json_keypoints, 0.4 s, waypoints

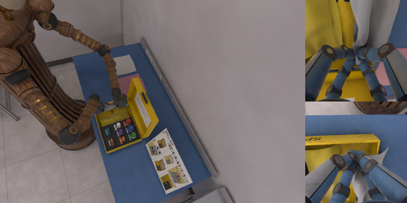R 428 -135 888, -7 9 -99, 30 95 6, 5, tips 0 -10 183, 9 2 183, 2 14 181, -10 0 184. L 627 -28 884, 11 18 -98, -95 31 -4, 9, tips 0 16 176, 13 -1 175, 1 -13 176, -14 1 176. Base. Camera 793 -830 2392, 6 50 -86, 99 7 11
{"right": {"points": [436.8, -146.0, 1007.5, 424.7, -147.2, 887.4, 432.3, -123.7, 889.0], "thumb": [0.0, -9.9, 182.8], "index": [8.9, 1.5, 183.3], "middle": [1.6, 14.3, 180.7], "ring": [-10.2, 0.1, 183.8]}, "left": {"points": [614.6, -50.4, 1000.9, 613.5, -23.6, 883.0, 641.4, -32.9, 884.3], "thumb": [0.0, 15.7, 176.2], "index": [13.2, -0.6, 175.3], "middle": [1.0, -13.3, 175.9], "ring": [-13.7, 0.5, 175.8]}, "base": [0.0, 0.0, 0.000]}

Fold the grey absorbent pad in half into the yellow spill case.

{"right": {"points": [456.5, -180.4, 996.9, 443.4, -179.7, 877.2, 449.5, -160.7, 878.3], "thumb": [0.0, 4.0, 175.5], "index": [-7.4, 0.2, 174.6], "middle": [0.4, 0.5, 173.0], "ring": [7.7, 0.4, 174.9]}, "left": {"points": [634.2, -84.0, 989.9, 637.3, -58.6, 872.3, 656.3, -64.9, 873.1], "thumb": [0.0, 14.1, 175.3], "index": [11.6, -0.5, 174.4], "middle": [0.5, -10.6, 174.6], "ring": [-11.0, -0.5, 174.6]}, "base": [-0.1, 0.0, 0.000]}
